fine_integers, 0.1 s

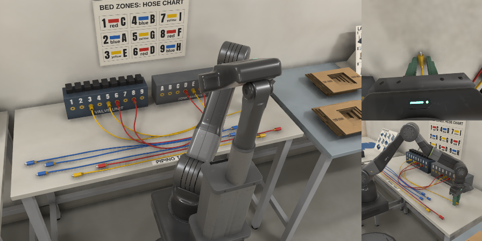R 476 -472 13, 0 0 -100, -99 -11 0, 25. Base. Camera -611 331 1006, 71 -28 -65, -33 -94 6
47617,-47171,1268,-23415,20902,7,2476,0,0,0

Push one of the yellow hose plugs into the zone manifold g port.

47625,-47175,1282,-23414,20903,4,0,6,0,-3
